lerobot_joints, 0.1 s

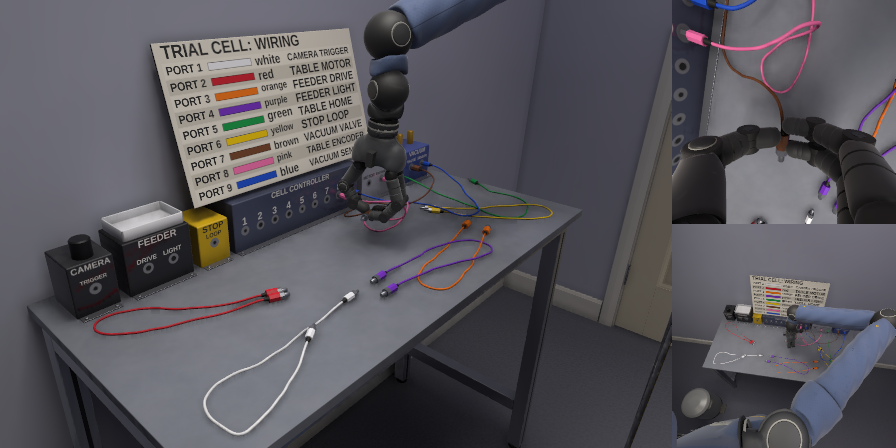R joints 91 64 -115 116 -65 -16 -34, 629 -428 63, 11 -2 -99, -99 11 -11, 3, tips 0 -15 158, 15 7 160, -15 13 160. Torso joints 789. Camera 330 552 505, 33 -85 -41, -93 -36 0
{"j1.pos": 91.4, "j2.pos": 64.4, "j3.pos": -115.2, "j4.pos": 116.2, "j5.pos": -64.9, "j6.pos": -15.7, "j7.pos": -34.3, "grip.pos": 2, "thumb_x.pos": 0.0, "thumb_y.pos": -15.2, "thumb_z.pos": 158.4, "index_x.pos": 15.2, "index_y.pos": 7.1, "index_z.pos": 160.3, "middle_x.pos": -15.2, "middle_y.pos": 13.0, "middle_z.pos": 159.8, "t1.pos": 789.0}

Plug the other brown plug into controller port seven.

{"j1.pos": 91.0, "j2.pos": 63.0, "j3.pos": -114.6, "j4.pos": 114.8, "j5.pos": -67.0, "j6.pos": -18.0, "j7.pos": -12.3, "grip.pos": 0, "thumb_x.pos": 0.0, "thumb_y.pos": 1.4, "thumb_z.pos": 147.8, "index_x.pos": 15.2, "index_y.pos": -7.4, "index_z.pos": 151.3, "middle_x.pos": -15.2, "middle_y.pos": -0.7, "middle_z.pos": 152.4, "t1.pos": 789.4}
